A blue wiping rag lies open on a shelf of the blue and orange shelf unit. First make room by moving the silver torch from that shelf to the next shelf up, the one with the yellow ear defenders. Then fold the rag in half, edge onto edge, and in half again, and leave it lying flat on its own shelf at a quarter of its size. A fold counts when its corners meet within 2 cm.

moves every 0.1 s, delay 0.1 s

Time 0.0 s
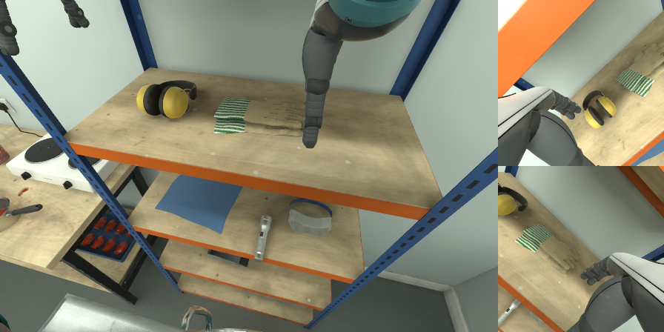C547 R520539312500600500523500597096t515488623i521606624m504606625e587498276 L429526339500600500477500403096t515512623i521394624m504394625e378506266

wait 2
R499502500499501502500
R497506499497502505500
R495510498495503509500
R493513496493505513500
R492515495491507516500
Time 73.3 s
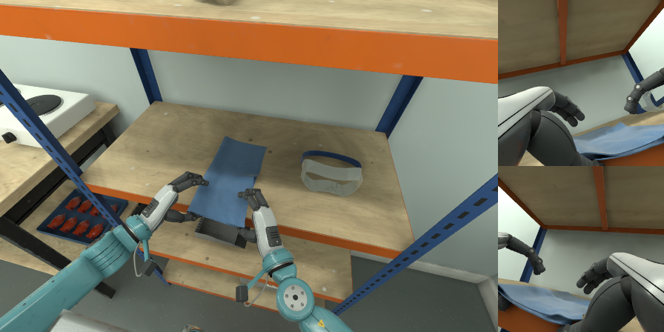C547 R495620326445547569515425564061t515508624i521585625m504585625e570614227 L469618333570553548485577437067t515494624i521412625m504412625e396599235

R499490496 L499495498
R499490498 L500495498
R500491499 L500495499
R500492500 L500496499
R500495500
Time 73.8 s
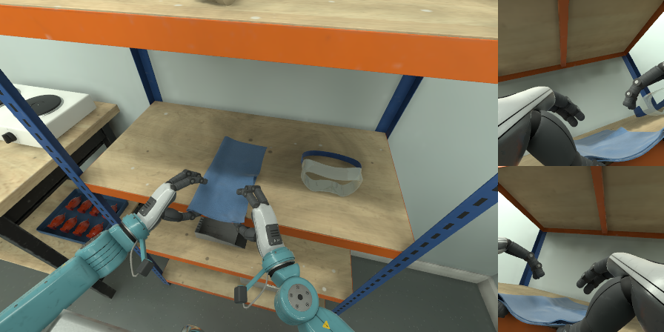C547 R495615324445547569515425564061t515508624i521585625m504585625e570614226 L469615332570553548485577437067t515494624i521412625m504412625e395598235

L500499500
hold
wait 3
R500501500t500506500i500495500m500495500 L500501499t500495500i500505500m500505500
R500502499
R500502498t500506500i500495500m500495500 L499502498t500495500i500505500m500505500
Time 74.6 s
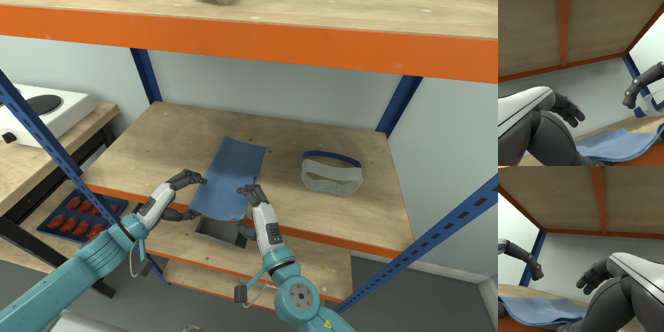C547 R495615324445547569515425564056t515511624i521582625m504582625e570614226 L469615332570553548485577437062t515492624i521415625m504415625e395598234

R499502498t500504500i500495500m500495500 Lt500496500i500505500m500505500
R499502498t500504500i500495500m500495500 L500502498t500496500i500505500m500505500
R499502498t500504500i500495500m500495500 Lt500496500i500505500m500505500
R500502498t500504500i500495500m500495500 L500502498t500496500i500505500m500504500
Rt500504500i500495500m500495500 L499502498t500496500i500505500m500504500
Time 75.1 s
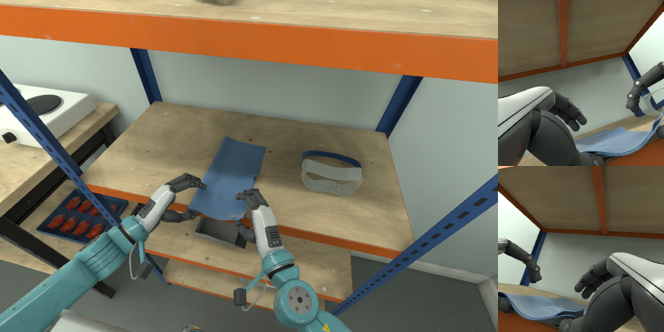C547 R494616323445547569515425564041t515518624i521574625m504575625e570614225 L469616331570553548485577437048t515486624i521422625m504422625e395598233

R500502498t500504500i500495500m500495500 Lt500496500i500505500m500504500
Rt500504500i500495500m500495500 L499501499t500496500i500505500m500504500
R499502498t500504500i500495500m500495500 L500501498t500496500i500505500m500504500
R499502498t500504500i500495500m500495500 L500502498t500496500i500505500m500504500
Rt500505500i500495500m500495500 Lt500495500i500505500m500504500
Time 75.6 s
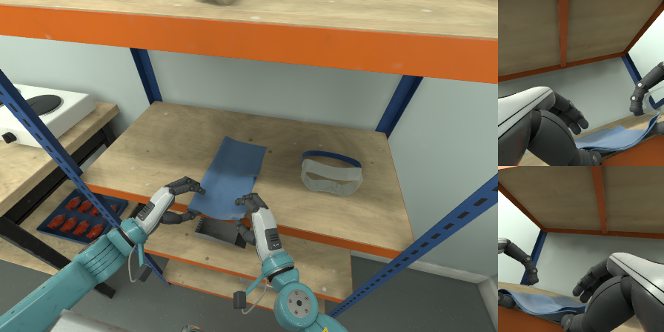C547 R494617322445547569515425564028t516524624i521566625m504567625e570614224 L468617330570553548485577437035t515480625i521431625m505429625e395598232

R500502499t500505500i500495500m500495500 L499502499t500495500i500505500m500504500
R500502498t500505500i500495500m500495500 L499502498t500495500i500506500m500504500
R499502498t500505500i500495500m500495500 Lt500495500i500506500m500504500
R499502498t499505500i500495500m500495500 L500501498t500495500i500506500m500504501
R500502498t499505500i500494500m500495500 L500502499t500495500i500506500m500504501
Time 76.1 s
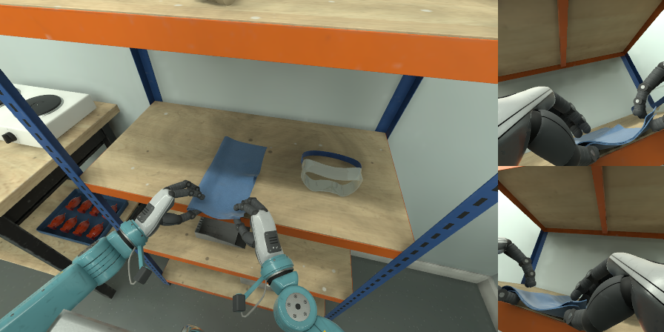C547 R494618321445547569515424564011t515532625i521558626m504558625e569615223 L468617329570553548485577437019t515472625i521440626m505436625e396598231

R500502498t500505500i500494500m500495500 L499502499t500495500i500506500m500505500
R500502498t500505500i500494500m500495500 L499502498t500495500i500506500m500506500
R499502498t500505500i500494499m500495500 Lt500495500i500506500m500506500
R500502499t500505500i500494499m500495500 L500501498t500495500i500507499m500506500
R500501499t500507499m500494499 L500501499t500494499i500506498m500506499
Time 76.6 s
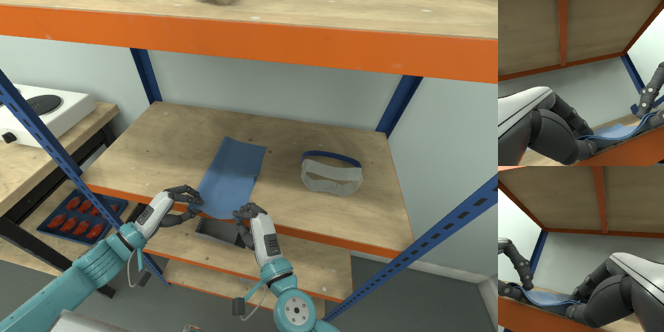C547 R494619320445547569515425564000t515537625i521552626m504551626e570615223 L468618328570553548485576437003t516464625i521449626m505444626e396598230

R500501499t500507499i500497499m500497499 L500502499t499494500m500506500
Rt501516495i499490496m500495497 L499502499t500493500i500504499m500505500
Rt503527489i498483492m501492495 L499501498t500499500i500501500m500505500
Rt505535483i497478489m501488493 Lt501490497i499506498m500503498
Rt505534484 Lt502478492i498514494m500507496
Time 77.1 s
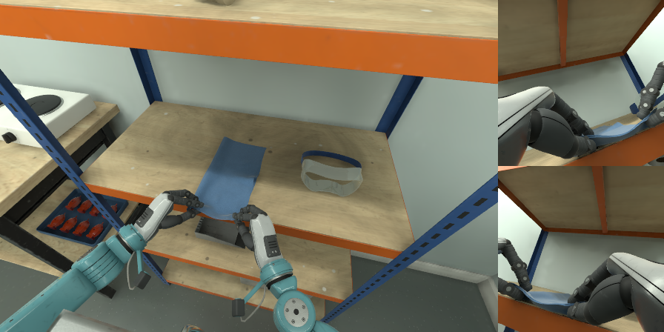C547 R494619320445547569515425564000t513538625i521550625m505550626e570615222 L468619327570553548485577437000t515463626i521449626m505450626e396598230

Ri498478489 Lt503468486i498521490m500509494
L500501500t504466484i498522489m501510494
hold
hold
hold
R501493501493500501500 L500493500493500501500
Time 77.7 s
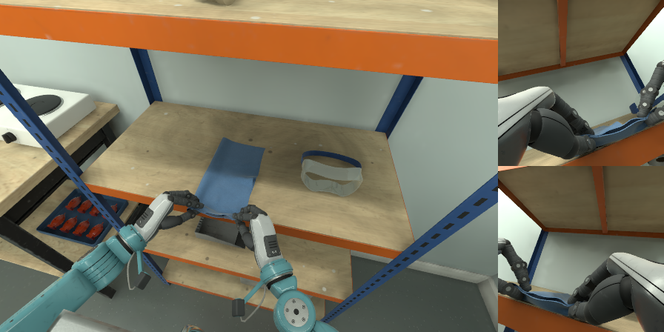C547 R494619320445547569515425564000t513539625i521548625m504549626e570615222 L468619327570553548485577437000t516462625i522449626m508450625e396598229

R501487501487500503500e505499506 L500486500486500503500
R499483500484500504500e514496520 L499483499483500504500
R500484501482500504500e516494528 L500483499481500505500
R500481501480500505500e512493530 L500481500481500505500
R500479501480500505500e507492531 L500478500481500505500
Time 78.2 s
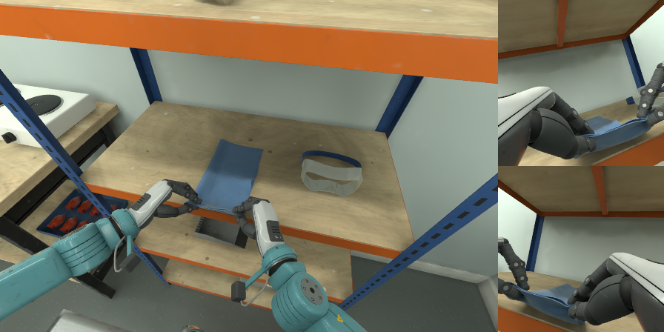C547 R494611320441561553520447583000t513539625i521548625m504549626e574613232 L467611326566569529480553417000t516462625i522449626m508450625e378580245

R500475501481500505500e506490536 L500474502481500504500
R500471502481499504500e502488538 L501471503481500505500
R501470503481499504500e495488536 L502470503482500505500
R501470504483500504500e490488532 L500470504483500505500
R500476502486500503500e490489526 L499474503486500503500
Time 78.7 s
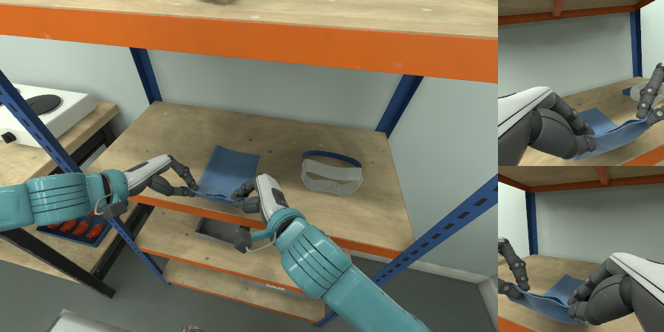C547 R494598320436570533522477595000t513539625i521548625m504549626e574608246 L468598326560580506478524405000t516462625i522449626m508450625e371554264

R500487501 L500485501492500501500
R500496500
hold
hold
hold
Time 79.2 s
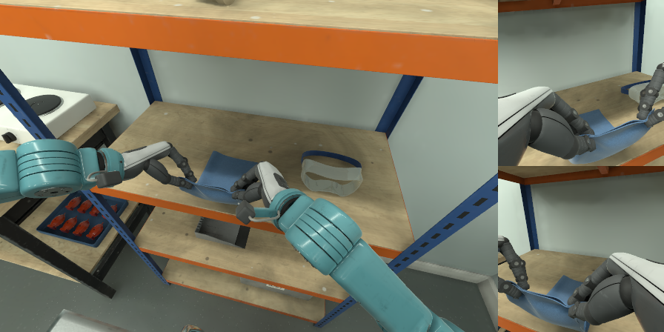C547 R494593321435571526523485596000t513539625i521548625m504549626e572605253 L467593327559581498478514404000t516462625i522449626m508450625e371548268

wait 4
R501494513501500500500 L500494513502500500500
R503489525502500500500 L501488525503500500500
R504490533 L503490533
R505497534500500500500 L505497534500500500500
R506504533497500501500 L506504533496500500500
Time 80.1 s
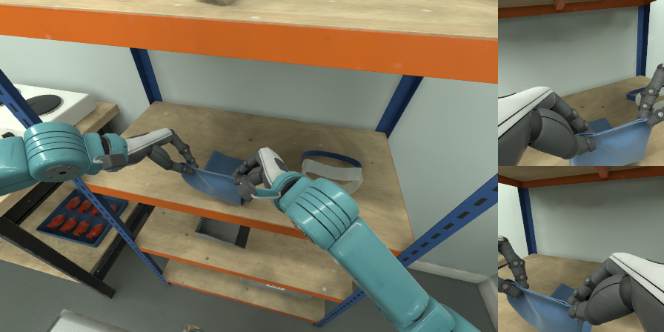C547 R495590329435571527523484596000t513539625i521548625m504549626e571602258 L468590336559581500478516404000t516462625i522449626m508450625e373557271

R507510532493500502500 L507510532493500501500
R508513531490500502500e501487516 L507514531490500503500
R508516530488500503500e500486517 L507516530488500503500
R508518528486501504500 L507517529486500504500
R507517525486501504500 L506517526486499504500
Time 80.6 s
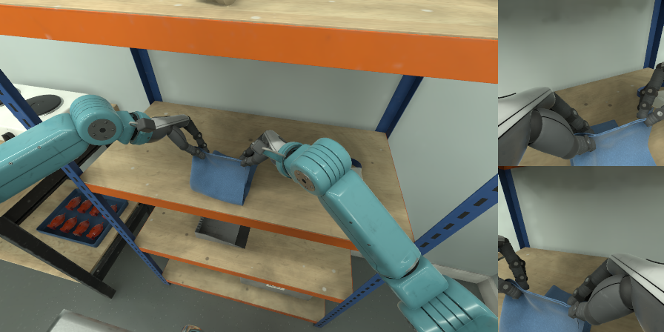C547 R498596346433572517522498597000t513539625i521548625m504549626e571596267 L471595352556582488477501403000t516462625i522449626m508450625e386571285

R504511515491500502500 L504511515491499502500
hold
L500500500
L500499500501500501500
L500500501
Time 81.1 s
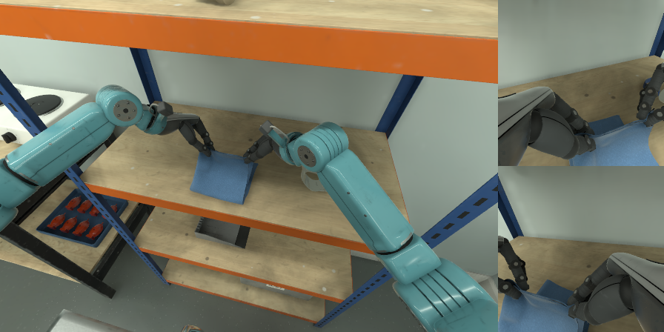C547 R499600352430571507522512597000t513539625i521548625m504549626e569592271 L473600359554581477477487403000t516461625i522449626m508450625e394574292

hold
hold
hold
R500501502499500500500 L500501502499500500500
R501509509494500501500 L501506510494500501500
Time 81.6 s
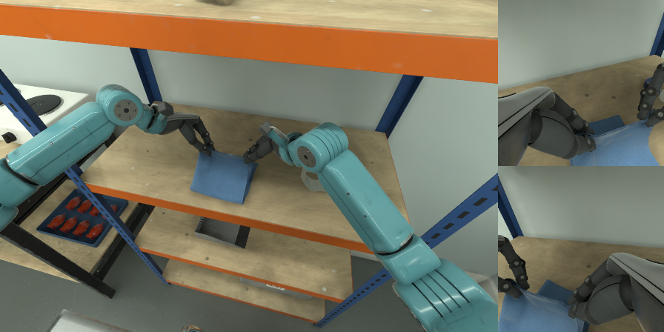C547 R499600352430571507523512597000t513539625i521548625m504549626e569592271 L473600359553581477477488403000t516461625i522449626m508450625e394574292

R502516515489500503500 L503512519489500502500
R503520518487500503500 L504515523488500503500
R503518518488500503500e494483516 L504514522488500503500
R502517515489500503500e498480516 L503514518490500503500
R503516514491501502500e499480514 L503515516492500503500
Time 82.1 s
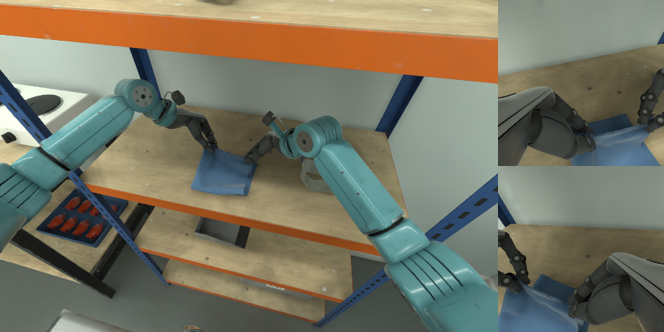C547 R500608359427568493521532593000t513540625i521548625m504550626e565584278 L474606368550577461478468408000t516461625i522449626m508450625e408574303

R504515512493501501500e498482512 L503515513493500503500
R504514511495500501500e497484510 L503514511494500502500
R503513509497500501500e495488508 L502513510
R502511507498500500500e494491506 L501512508498499501500
R501507504e496495503 L500507504
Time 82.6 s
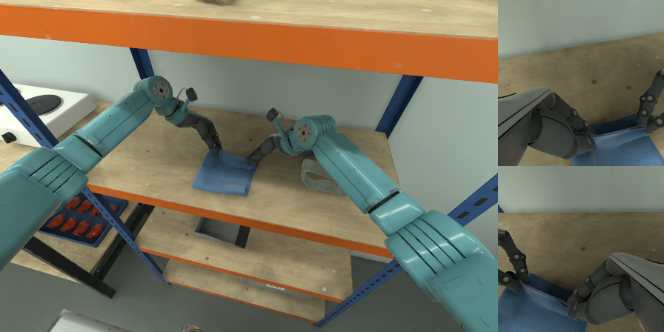C547 R501616365425565487520541589000t513540625i521548625m504550626e564578282 L476613373548574453478458412000t516461625i522449626m508450625e417573308

L500503501
hold
hold
hold
hold
R502500502 L501499501501500500500
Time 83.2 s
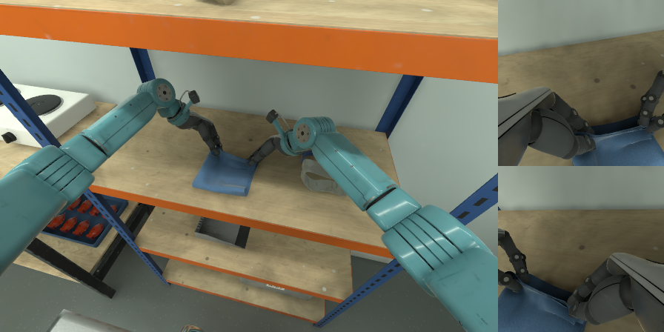C547 R501617366426565486521542588000t513540625i521548625m504550626e563576283 L476615374548574453480457412000t516461625i522449626m508450625e419573309

R503500503501500500500 L502499502
R504499504e505495501 L503499503501500499500
R504499503501501500500e506495503 L503499503501500499500
R503499502
hold
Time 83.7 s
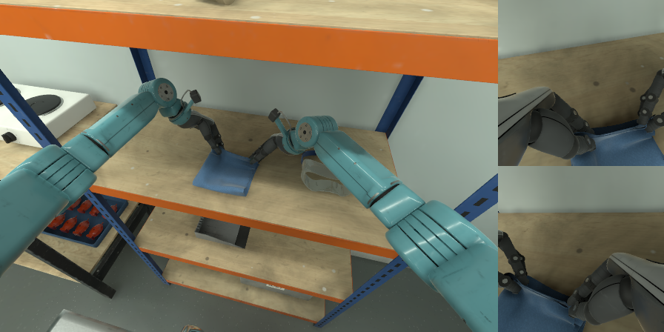C547 R503617367425566488521541589000t513540625i521548625m504550626e564575284 L477615375548575454479459411000t516461625i522449626m508450625e419573309

hold
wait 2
R500500501504500499500t506531485i497481490m501489494 L500500500504500499500t503468485i496521490
R500500501508500498500t505520491i499491495m501496496e510504497 L500500500508500498500t502478490i498512494m497504496
R500500501510500497500t503502498i500507500m501509500 L500499501510500498500t500497497i499496499m497493499
R501499502511499497500t502489500i500516501m501513500 L500499502511500497500t499509499i499487500m497486501
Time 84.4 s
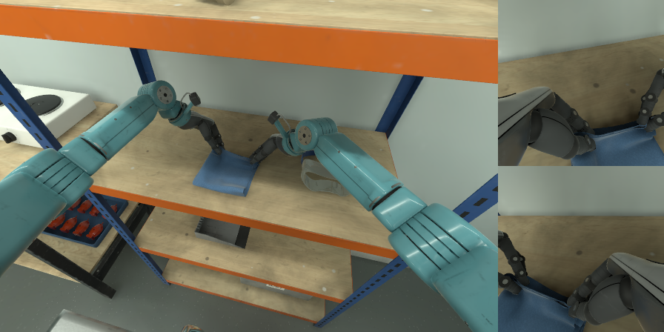C547 R503617368427568493522533592000t513540624i522548625m503550625e567576283 L477615376550577460479466408000t516461625i523449626m507450625e416575307

R501500503510500498500t502486500i499517501m501513500e510505496 L500499503511500497500t499512500i499486500m498486501
R501500503509500498500t502487501i499513500m501509500 L501500503509500497500t500512501i499488500m499490501
R501500504508500498500t501495500i499505500m501504500 L502500504508500498500t500505501i499496500m499496500
R501500504508500498500i499500500 L501499505507500498500t500501500m500499500
R500500504507500499500t500501500i500499500 L501500505507500498500t500499500
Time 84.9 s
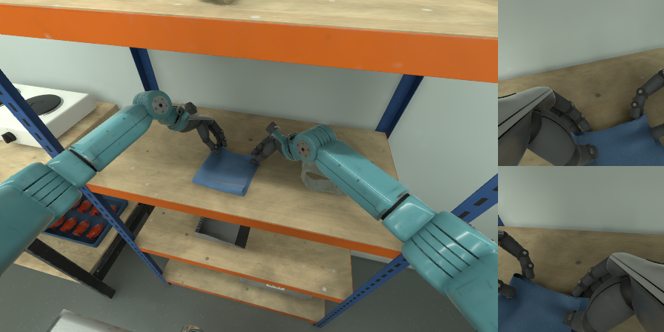C547 R504617370430571504523518596024t516527624i521567625m504565625e570578282 L478615378553581473478482404024t515472624i521434625m504434625e413577303

R501500505507500499500 L501499505507500498500
R502500508507500498500 L502499506507500499500
R502500509507500498500 L502499508507500499500
R502499509507500498500 L503499509507500498500
R502498508507500498500 L502498509507500498500
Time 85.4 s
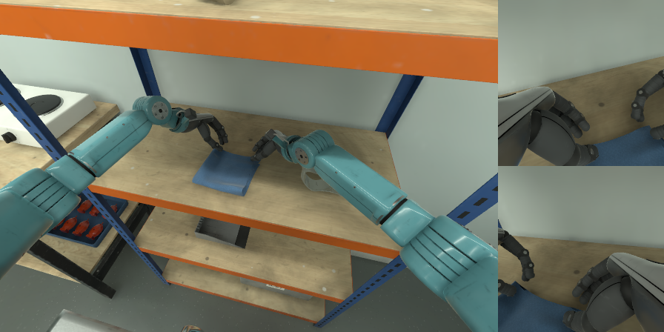C547 R505617374432572513523504597022t516528624i521566625m504565625e570579281 L478614381555582483477495403022t515472624i521435625m504434625e412579302

R502492507507500499500 L502492507507500498500
R501486504506500499500 L501486504506500498500
R500480498504500499500 L499481497504500499500
R498479493 L498480492
R499486493 L498486493
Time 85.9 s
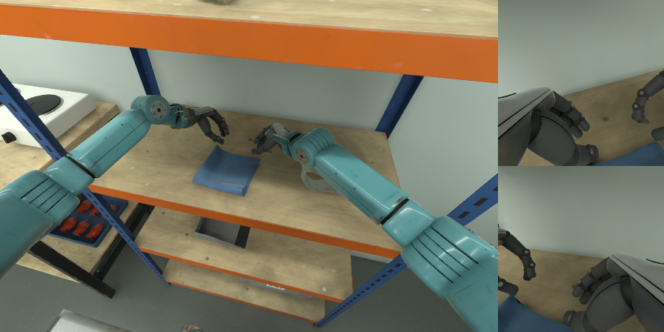C547 R505611376434572521523493597022t516528624i521566625m504565625e571579281 L479609384557582492477507403022t515472624i521435625m504434625e411579301

hold
hold
hold
hold
hold
L501499501
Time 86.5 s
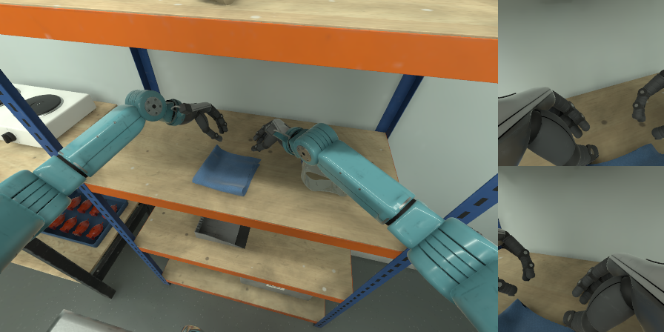C547 R505608374434572521523493597022t516528624i521566625m504565625e573580280 L478605382557582492477507403022t515472624i521435625m504434625e409579301

hold
hold
hold
L503498482500501507500
L507497465499502515500
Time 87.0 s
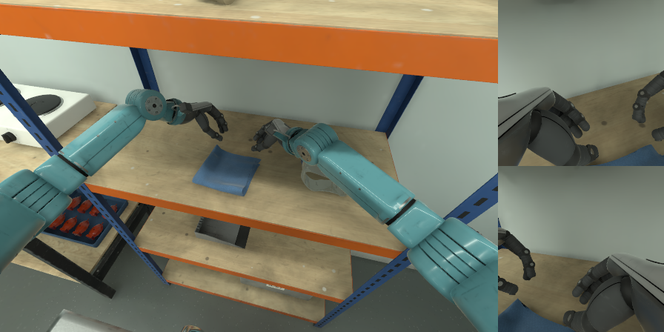C547 R505608374434572521523493597022t516528624i521566625m504565625e573580280 L479605382556582492477506403022t515472624i521435625m504434625e409578301

L509497457499503519500
L510497457499503519500e493491502
L511499457499503518500
L513501457499502518500
L516503457498502518500
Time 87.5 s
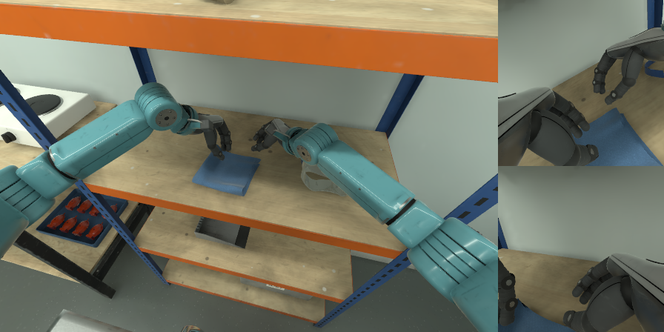C547 R505608374434572521523493597022t516528624i521566625m504565625e573580280 L483604359526596489472497404022t515472624i521435625m504434625e405575300

L517504458498503517500
L517506459499503517500
L516505462499503516500
L510503476499502510500
hold
